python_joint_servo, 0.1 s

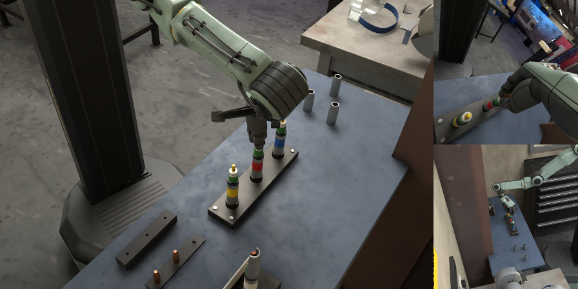R joints -3 44 42 28 -114 -137, 615 103 153, 0 7 -100, -80 59 4, 5, tips 19 45 149, 31 65 150, 8 74 150, -13 48 80. Torso joints 844. Base. Camera 1077 -351 767, -57 43 -70, 60 80 0
arm.servo_j([-0.047, 0.762, 0.734, 0.494, -1.984, -2.391])
arm.gripper.move(0.005)
arm.move_thumb(0.019, 0.045, 0.149)
arm.move_index(0.031, 0.065, 0.150)
arm.move_middle(0.008, 0.074, 0.150)
arm.move_ring(-0.013, 0.048, 0.080)
torso.move(0.844)
base.move(0.000, 0.000, 0.000)

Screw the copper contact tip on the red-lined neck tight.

arm.servo_j([-0.039, 0.745, 0.769, 0.517, -1.977, -2.340])
arm.gripper.move(0.001)
arm.move_thumb(0.019, 0.047, 0.148)
arm.move_index(0.031, 0.064, 0.149)
